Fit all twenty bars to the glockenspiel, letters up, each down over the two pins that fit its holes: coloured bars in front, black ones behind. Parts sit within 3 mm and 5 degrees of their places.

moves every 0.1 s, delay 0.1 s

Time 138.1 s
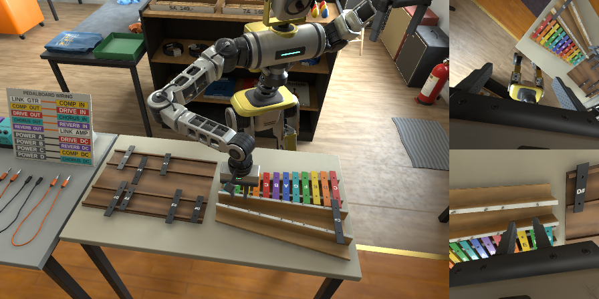C545 R505693387500600500401500515030e450637430 L606585436500600500406500466110e636564492

R446499507
R445499507
R444499508
R444500508500501500500
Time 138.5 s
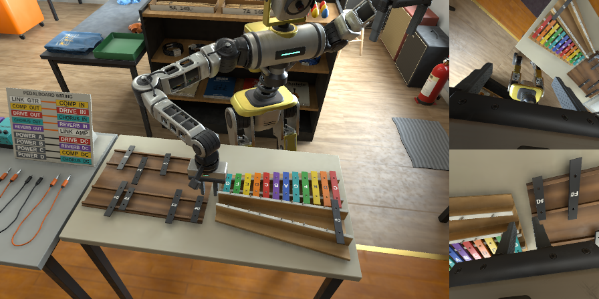C545 R481692390500600500401500515030e436631443 L606585436500600500406500466110e636564492

R444500508
R444501508
R444501508500500501500
R444501508
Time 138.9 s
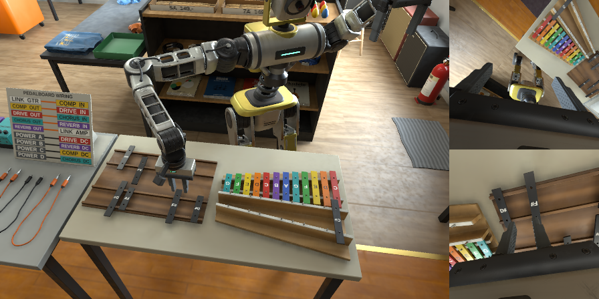C545 R457693393501600500401501515030e428624456 L606585436500600500406500466110e636564492

R444501508
R443501508
R444500508
R445501508e497498511
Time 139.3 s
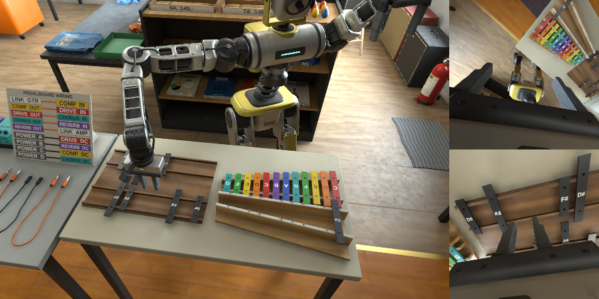C545 R433693396500600500401500515030e426618464 L606585436500600500406500466110e636564492

R446502507
R448507505
R454517505
R464526504
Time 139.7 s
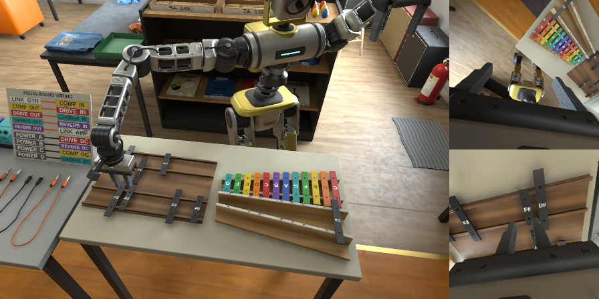C545 R411695399500600500401500516030e425618466 L606585436500600500406500466110e636564492

R478530503
R489529502
R495522500
R498513499
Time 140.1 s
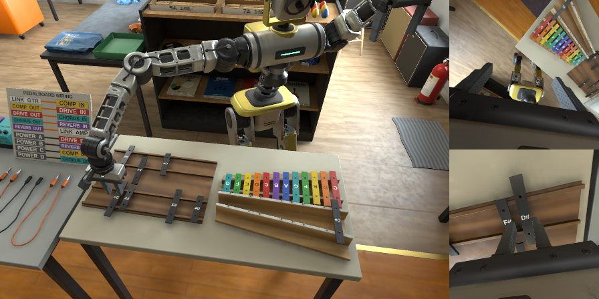C545 R402707400500600500401500515030e426622461 L606585436500600500406500466110e636564492

R500506500
R501502500
hold
hold
R499501499500501500500
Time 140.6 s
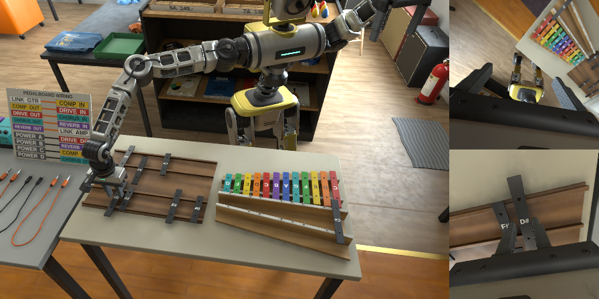C545 R402710400500600500401500515030e427623460 L606585436500600500406500466110e636564492

R498504499
R498507499
R499509500
R500507500
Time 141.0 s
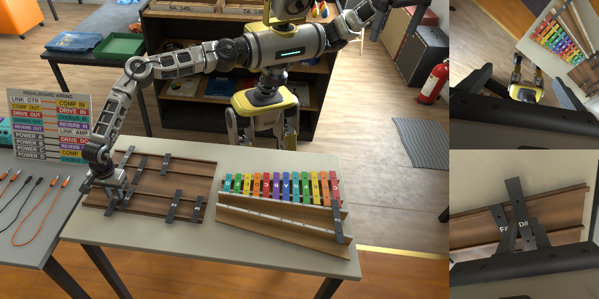C545 R401711399500600500401500516030e427624459 L606585436500600500406500466110e636564492

R500504499
hold
hold
hold
R499500500500500500470
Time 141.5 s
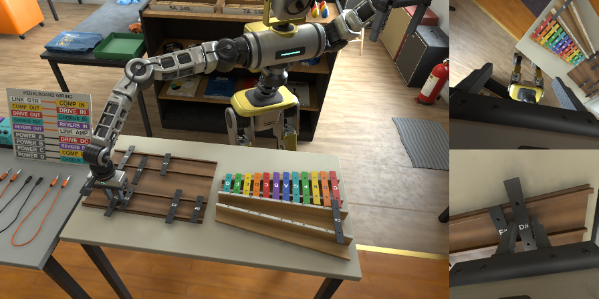C545 R401713399500600500401500516030e428625457 L606585436500600500406500466110e636564492

hold
hold
hold
R500496500
R500488500
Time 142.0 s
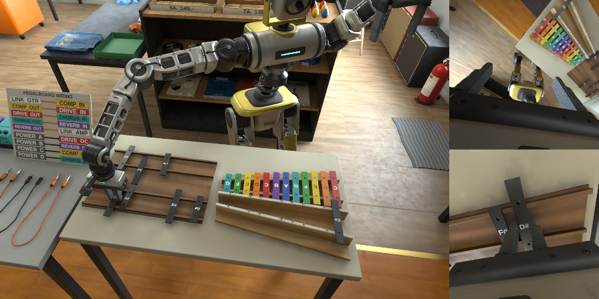C545 R401713399500600500401500516021e428625457 L606585436500600500406500466110e636564492

R503474499
R507461499
R518457497
R532461495
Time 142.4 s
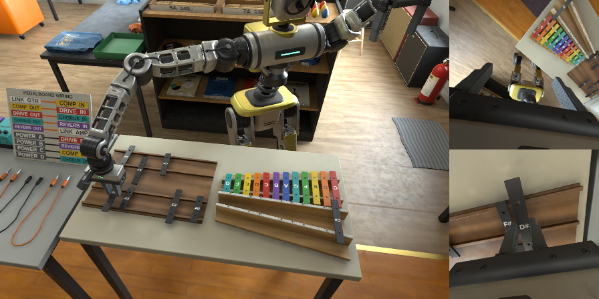C545 R402703399500600500401500516022e426621462 L606585436500600500406500466110e636564492

R544472493
R552485492
R556495492
R557499492
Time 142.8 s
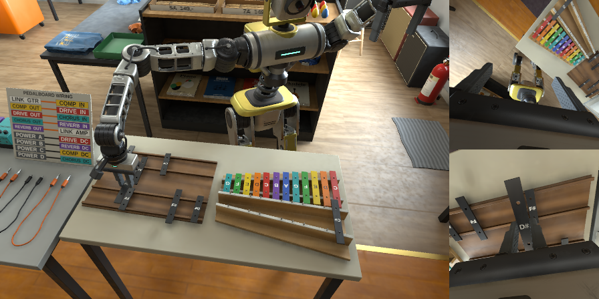C545 R420691396499600500401499516022e425618466 L606585436500600500406500466110e636564492

R557500491
R557500489
R557500488500499499500
R556500489
